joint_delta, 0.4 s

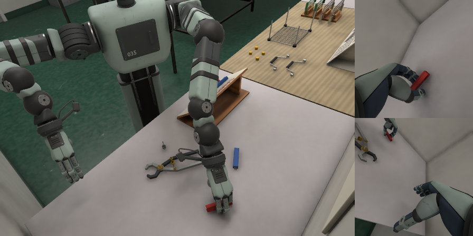R joints 144 79 40 128 59 15 -53, 437 -327 111, 0 -1 -100, 99 11 0, 81, tips 13 -10 103, 18 89 104, 3 89 105, -11 90 102. L joints 102 -7 34 57 27 3 -17, 682 13 15, 12 -1 -99, -98 13 -12, 24, tips 13 -21 104, 20 -58 105, 5 -57 105, -8 -34 56. Torso joints 730. Base. Camera 966 -157 675, -69 21 -69, 39 92 -11

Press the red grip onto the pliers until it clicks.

R500500500500501500500500 L514507504528504511506502t500502500i500500500m500500500r500500500 B500500500
